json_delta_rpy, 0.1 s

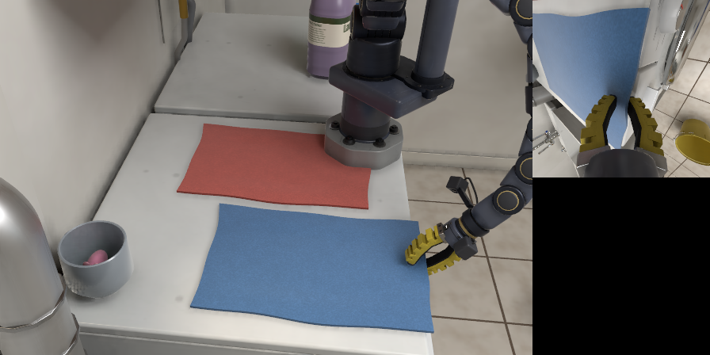R 174 299 16, 43 -42 -80, -57 57 -60, 14. Camera 766 636 671, -49 -62 -61, -78 62 0

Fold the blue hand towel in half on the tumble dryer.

{"arm": {"position": {"x": 0.2, "y": -0.2, "z": 0.5}, "grip": 0.02}}
